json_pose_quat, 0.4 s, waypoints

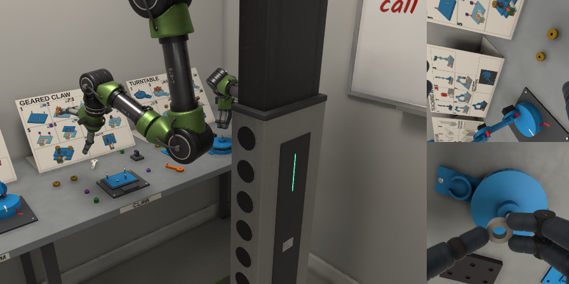R 406 -282 103, 0 -1 -100, -41 91 0, 15, tips 0 -16 129, 12 16 131, -12 16 131. L 464 341 232, 80 21 -56, -54 -14 -83, 126, tips 0 75 145, 12 -74 147, -12 -74 147. Base. Camera -733 751 692, 70 -59 -39, -65 -76 -1
{"right": {"position": [0.406, -0.282, 0.103], "rotation": [0.002, 0.208, -0.978, 0.003], "gripper": 0.015, "thumb": [0.000, -0.016, 0.129], "index": [0.012, 0.016, 0.131], "middle": [-0.012, 0.016, 0.131]}, "left": {"position": [0.464, 0.341, 0.232], "rotation": [0.373, -0.699, 0.539, -0.286], "gripper": 0.126, "thumb": [0.000, 0.075, 0.145], "index": [0.012, -0.074, 0.147], "middle": [-0.012, -0.074, 0.147]}, "base": [0.000, 0.000, 0.000]}

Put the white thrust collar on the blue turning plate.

{"right": {"position": [0.410, -0.265, 0.085], "rotation": [0.001, 0.210, -0.978, 0.000], "gripper": 0.000, "thumb": [0.000, -0.013, 0.127], "index": [0.012, 0.013, 0.129], "middle": [-0.012, 0.013, 0.129]}}
